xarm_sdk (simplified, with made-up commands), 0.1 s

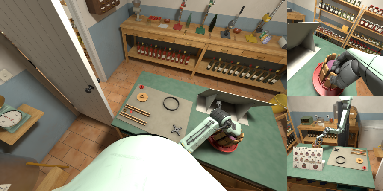R 388 -517 174, 23 -12 -97, -33 -94 3, 19, tips 19 37 149, 30 75 150, 8 75 150, -13 49 78. Base. Camera 104 2 895, 59 2 -80, 3 -100 0
arm.set_servo_cartesian([387.5, -517.2, 174.2, 178.0, -14.9, -19.0])
arm.set_gripper_position(137)
arm.move_thumb(19.2, 37.3, 148.6)
arm.move_index(30.2, 75.0, 149.6)
arm.move_middle(8.4, 74.9, 150.0)
arm.move_ring(-13.5, 48.7, 78.4)
base.move(0.0, 0.0, 0.0)

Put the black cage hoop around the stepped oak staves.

arm.set_servo_cartesian([387.5, -517.3, 212.1, 178.0, -14.8, -18.9])
arm.move_thumb(19.3, 36.9, 148.6)
arm.move_index(30.2, 75.6, 149.6)
arm.move_middle(8.4, 74.8, 149.9)
arm.move_ring(-13.5, 48.3, 79.6)
base.move(-0.1, 0.0, 0.0)
